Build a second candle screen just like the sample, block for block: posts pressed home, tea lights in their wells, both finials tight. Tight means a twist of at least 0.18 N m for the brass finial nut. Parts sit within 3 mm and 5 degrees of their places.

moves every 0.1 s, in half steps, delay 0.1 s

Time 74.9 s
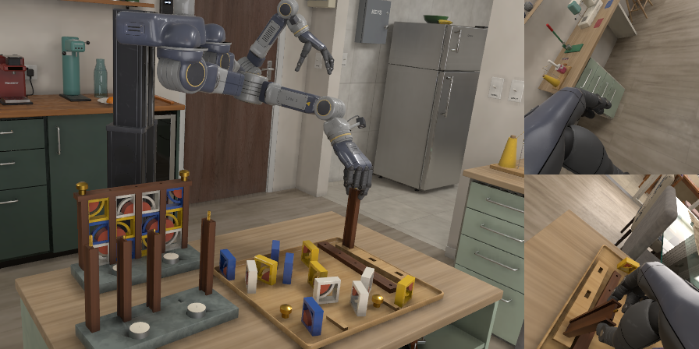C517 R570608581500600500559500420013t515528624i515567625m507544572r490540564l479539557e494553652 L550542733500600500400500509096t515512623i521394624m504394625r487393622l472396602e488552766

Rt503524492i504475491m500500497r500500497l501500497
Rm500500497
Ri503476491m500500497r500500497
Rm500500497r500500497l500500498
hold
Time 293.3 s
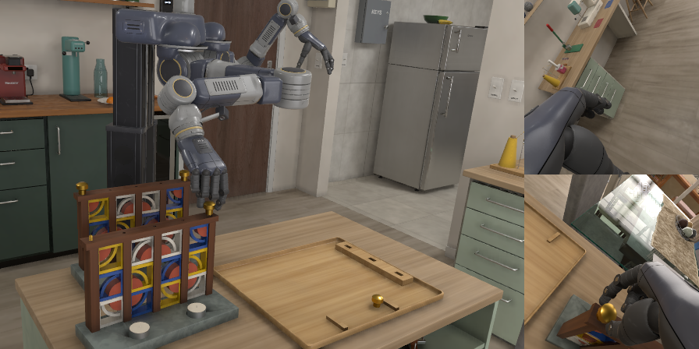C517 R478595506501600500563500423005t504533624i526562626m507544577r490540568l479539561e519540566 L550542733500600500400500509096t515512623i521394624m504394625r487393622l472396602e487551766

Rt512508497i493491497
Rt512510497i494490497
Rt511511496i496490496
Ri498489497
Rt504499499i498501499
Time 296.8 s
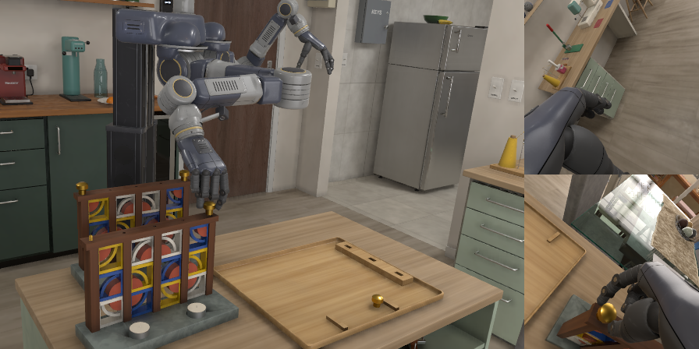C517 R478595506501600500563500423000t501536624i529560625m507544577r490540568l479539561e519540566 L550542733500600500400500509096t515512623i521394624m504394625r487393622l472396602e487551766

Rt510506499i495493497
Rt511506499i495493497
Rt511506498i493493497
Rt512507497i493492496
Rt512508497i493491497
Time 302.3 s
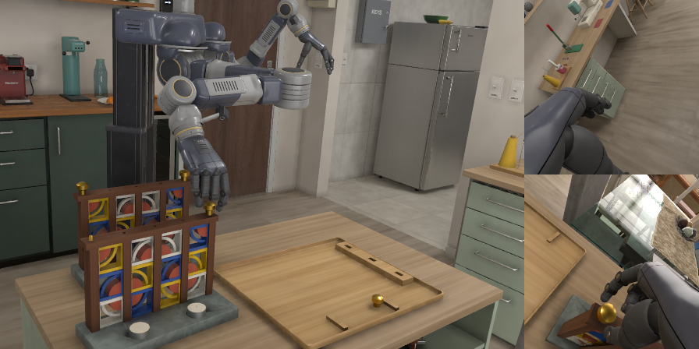C517 R478595505501600500563500423008t500531624i530564625m507544577r490540568l479539561e519540566 L550542733500600500400500509096t515512623i521394624m504394625r487393622l472396602e487551766

Rt506511499i496489498
Rt509511499i493489498
Rt510506500i495492498
Ri495493497
Rt511506499i495493497
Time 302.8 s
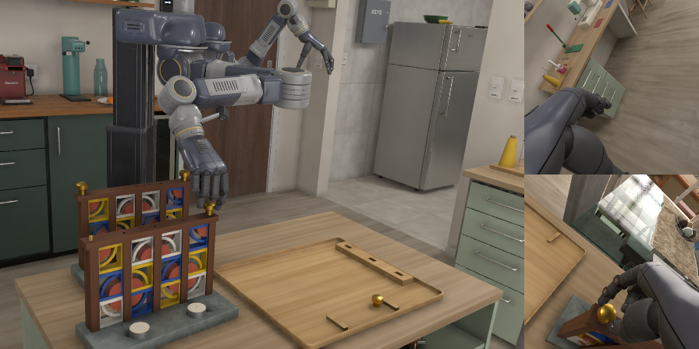C517 R478595505501600500563500423002t502535624i528560626m507544577r490540568l479539561e519540566 L550542733500600500400500509096t515512623i521394624m504394625r487393622l472396602e487551766

Rt511506498i494493497
Rt512507497i493492497
Rt512508497i493491497
Rt512510497i494491497
Ri495490497
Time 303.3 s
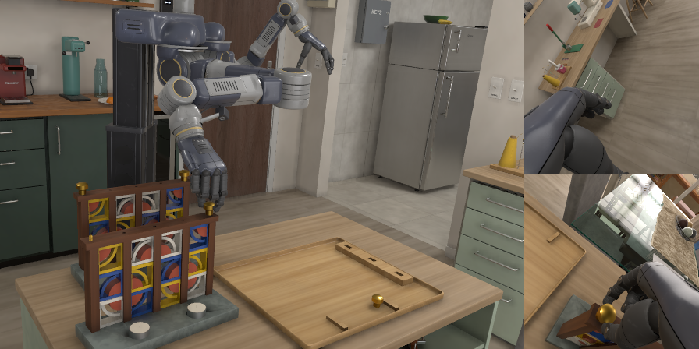C517 R478595505501600500563500423009t511530625i519564626m507544577r490540568l479539561e519540566 L550542733500600500400500509096t515512623i521394624m504394625r487393622l472396602e487552766

Rt509512496
Rt504499499i498502500
Rt502496499i499504500
Rt500496500i499505500
Rt495497500i504503500
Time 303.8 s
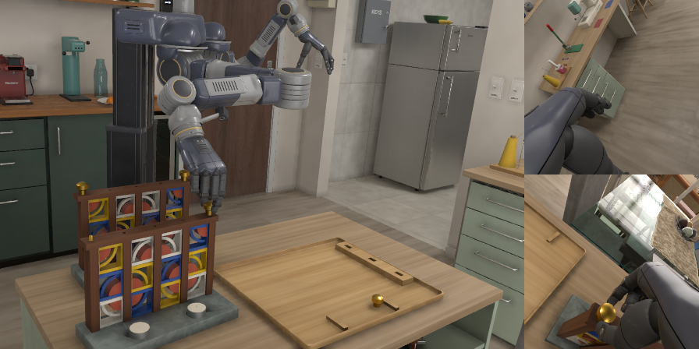C517 R478595505501600500563500423015t516527624i514569626m507544577r490540568l479539561e519540566 L550542733500600500400500509096t515512623i521394624m504394625r487393622l472396602e487551766

R498500500t488501500i511499499
Rt484506500i516494500
Rt486508500i513493500
Rt494509500i505492500
Rt503511499i497490498
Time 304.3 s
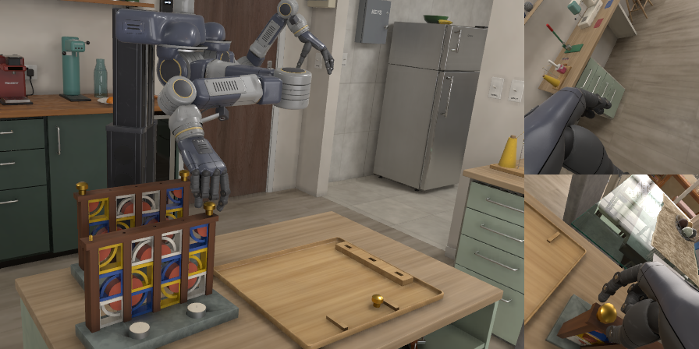C517 R478596506501600500563500423006t498532624i531563626m507544577r490540568l479539561e519540566 L550542733500600500400500509096t515512623i521394624m504394625r487393622l472396602e487551766

Rt509512499i494488497
Rt511507500i495491498
Ri495492498
Rt510506499
Rt511506498i494493496
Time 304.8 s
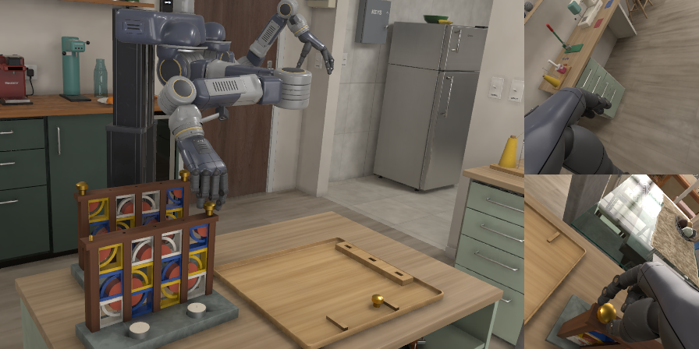C517 R478595506501600500563500423002t503535625i527561626m507544577r490540568l479539561e519540566 L550542733500600500400500509096t515512623i521394624m504394625r487393622l472396602e487551766

Rt511507497i493493496
Rt512508497i492492496
Rt512509497i493491497
Rt512510497i495490497
hold
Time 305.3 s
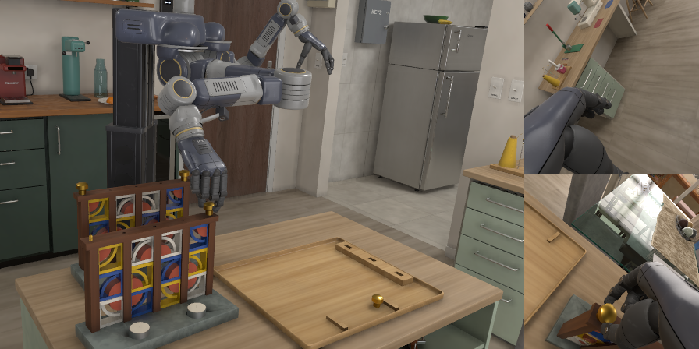C517 R478596505501600500563500423009t510530624i518565626m507544577r490540568l479539561e519540566 L550542733500600500400500509096t515512623i521394624m504394625r487393622l472396602e487552766

Rt505500500i498500500
Rt503497499i499503500
Rt502496499i499505500
Rt498497499i501503499
Rt491499500i508501500
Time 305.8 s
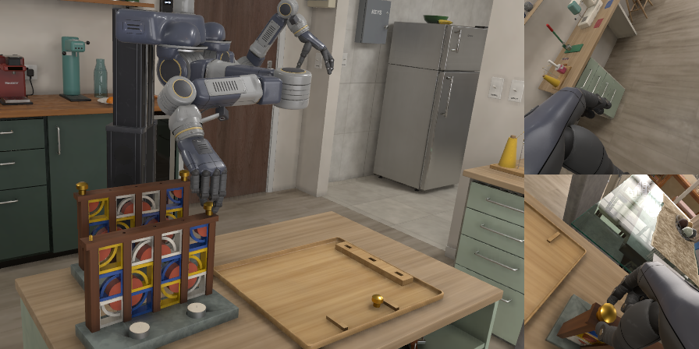C517 R478596506501600500563500423015t517527624i515569626m507544577r490540568l479539561e519540566 L550542733500600500400500509096t515512623i521394624m504394625r487393622l472396602e487551766

Rt485504500i514496500
Rt484507500i515493500
Rt491509500i509492499
Rt500510500i501491499
Rt507512499i494489498
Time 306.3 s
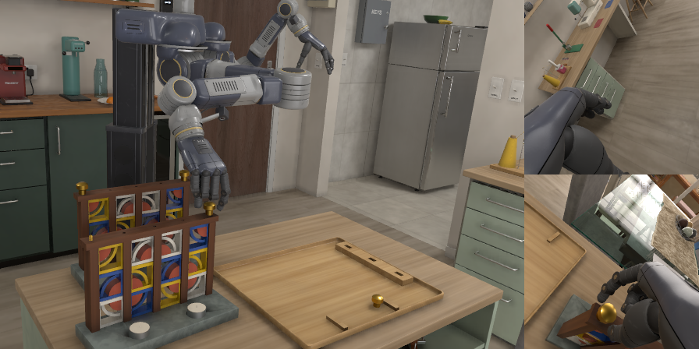C517 R478596506501600500563500423003t499534624i531561625m507544577r490540568l479539561e519540566 L550542733500600500400500509096t515512623i521394624m504394625r487393622l472396602e487551766

Rt509511499i493488498
Rt509506500i494492498
Rt510505499i495493497
Rt511505499i495493497
Rt511506498i494493497
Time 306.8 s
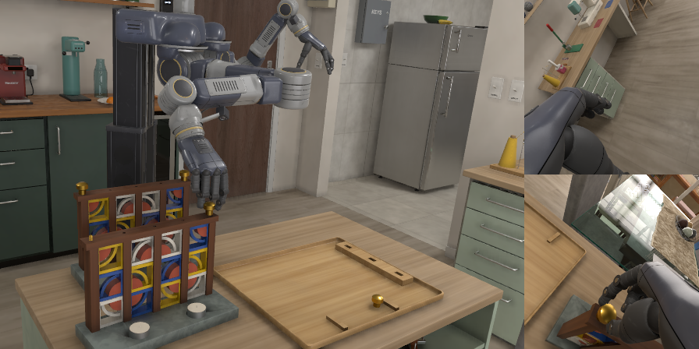C517 R478595506501600500563500423003t504534624i526561626m507544577r490540568l479539561e519540566 L550542733500600500400500509096t515512623i521394624m504394625r487393622l472396602e487552766

Rt511507497i493492496
Rt511509497i493492497
Rt511510496i494490496
Rt510511497
Ri499489497
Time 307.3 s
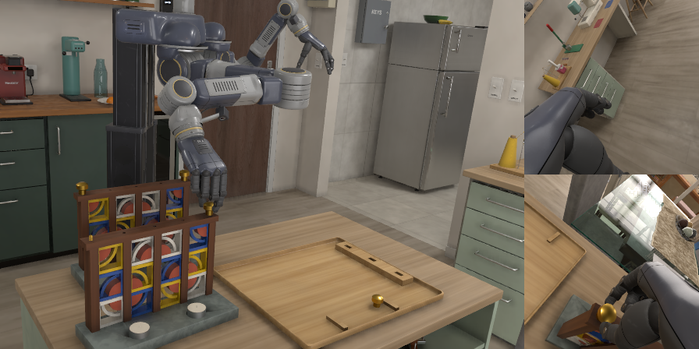C517 R478596505501600500563500423010t512530624i517565625m507544577r490540568l479539561e519540566 L550542733500600500400500509096t515512623i521394624m504394625r487393622l472396602e487552766

Rt503498500i499502500
Rt502496499i499505500
Rt500496500
Rt493498500i505502500
Rt487502500i512498500
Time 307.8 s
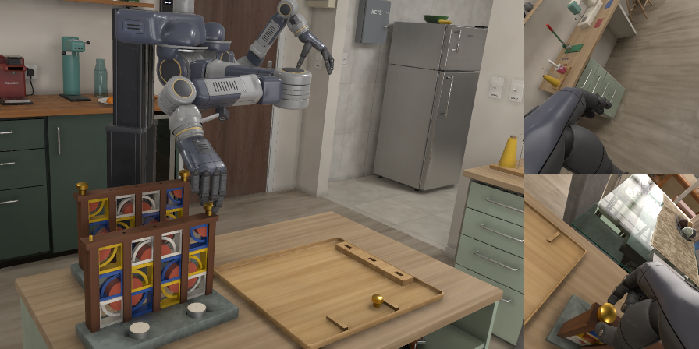C517 R478596506501600500563500423016t515526624i515570625m507544577r490540568l479539561e519540566 L550542733500600500400500509096t515512623i521394624m504394625r487393622l472396602e487551766

Rt483506500i515494500
Rt488508500i512492500
Rt496509499i504491499
Rt505511499i497489498
Rt509512499i493488497
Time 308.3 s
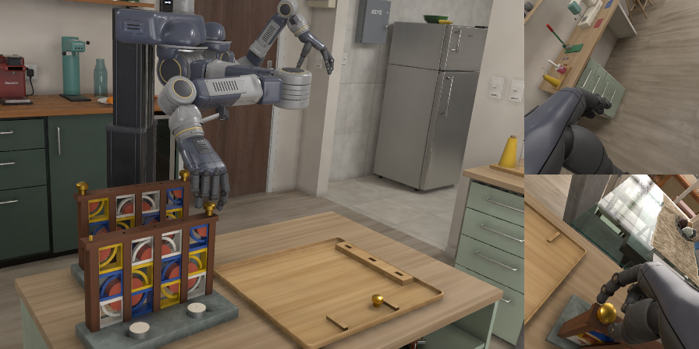C517 R478596506501600500563500423001t500536624i530560625m507544577r490540568l479539561e519540566 L550542733500600500400500509096t515512623i521394624m504394625r487393622l472396602e487551766

Rt510507500i495492498
Ri495493498
Rt511506499i495493497
Rt511506498i494493497
Rt512507497i493493496
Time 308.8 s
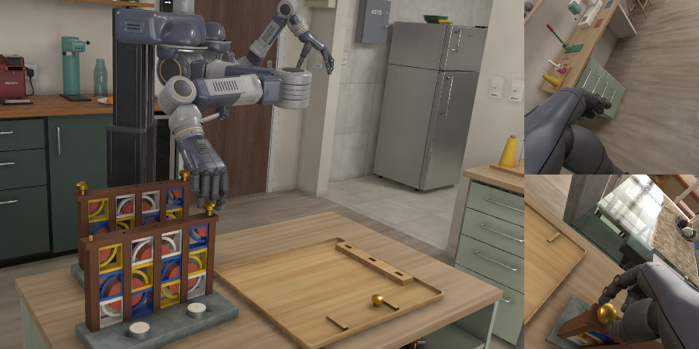C517 R478595506501600500563500423003t503535625i527561626m507544577r490540568l479539561e519540566 L550542733500600500400500509096t515512623i521394624m504394625r487393622l472396602e487551766

Rt512508497i493492497
Rt512509497i493491497
Rt511511497i495490497
hold
R498500500t504499500i498501500
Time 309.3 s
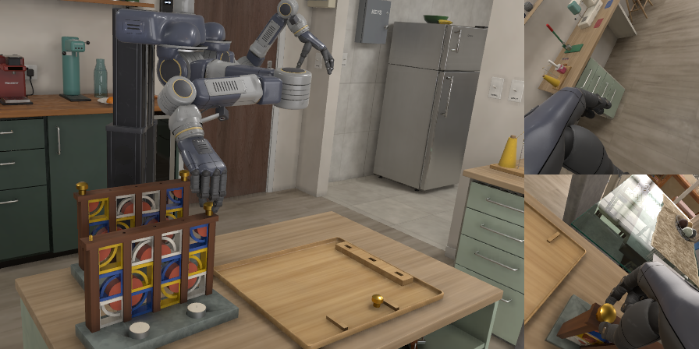C517 R478596505501600500563500423010t514530625i516565626m507544577r490540568l479539561e519540566 L550542733500600500400500509096t515512623i521394624m504394625r487393622l472396602e487551766

Rt503496499i499504500
Rt502496499i499504500
Rt497497500i503503500
Rt489500500i509500500
Rt484505500i515495500
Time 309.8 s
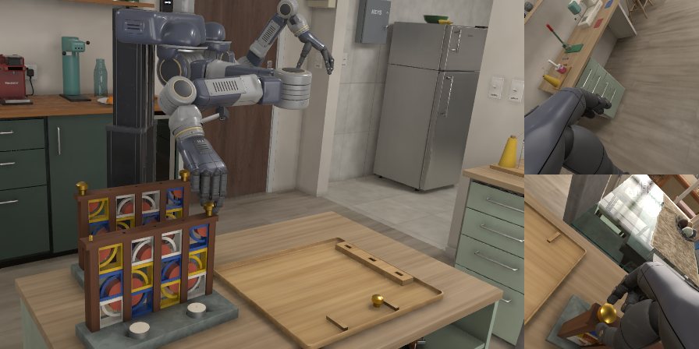C517 R478596506501600500563500423016t515526624i516570626m507544577r490540568l479539561e519540566 L550542733500600500400500509096t515512623i521394624m504394625r487393622l472396602e487551766

Rt485508500i514493500
Rt493509500i507492499
Rt502510499i499490498
Rt508512499i494488497
Rt510508500i494491498
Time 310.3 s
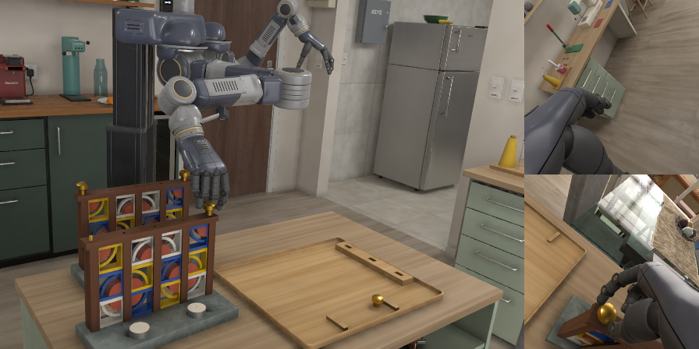C517 R478596506501600500563500423001t501536624i530559625m507544577r490540568l479539561e519540566 L550542733500600500400500509096t515512623i521394624m504394625r487393622l472396602e487551766

hold
Rt510506499i495493498
Rt510506498i494493497
Rt511506497i493493496
Rt512508497i493492496
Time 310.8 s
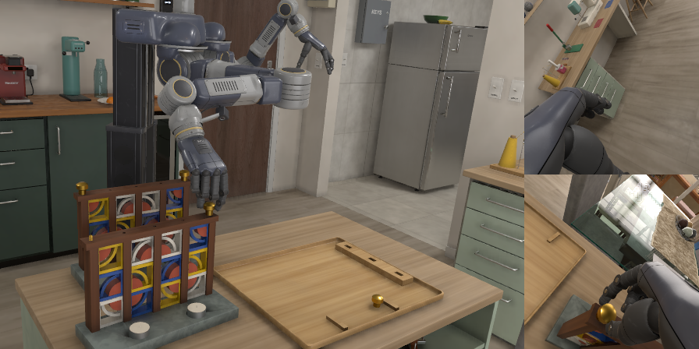C517 R478595506501600500563500423004t504533624i526562626m507544577r490540568l479539561e519540566 L550542733500600500400500509096t515512623i521394624m504394625r487393622l472396602e487551766

Rt513509497i494491497
Rt511511497i494490497
Rt510512496
Rt505500500i497500500
Rt503498499i499503500
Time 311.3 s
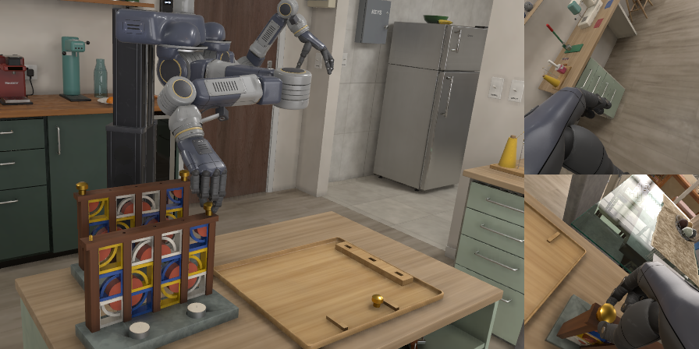C517 R478596505501600500563500423010t515530624i515565625m507544577r490540568l479539561e519540566 L550542733500600500400500509096t515512623i521394624m504394625r487393622l472396602e487551766

Rt501496500i499505500
Rt499497500i501504500
Rt492498500i507501500
Rt486503500i513497500
Rt484507500i515493500
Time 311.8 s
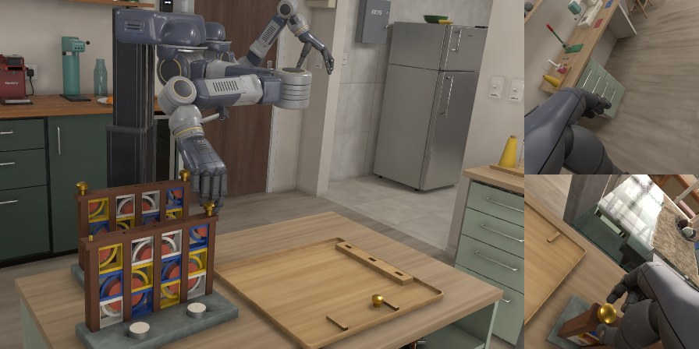C517 R478596506501600500563500423016t509526624i521569626m507544577r490540568l479539561e519540566 L550542733500600500400500509096t515512623i521394624m504394625r487393622l472396602e487551766

Rt489509500i510492500
Rt498510500i502491499
Rt506511499i495489498
Rt509511498i493488496
Rt510506499i495492497
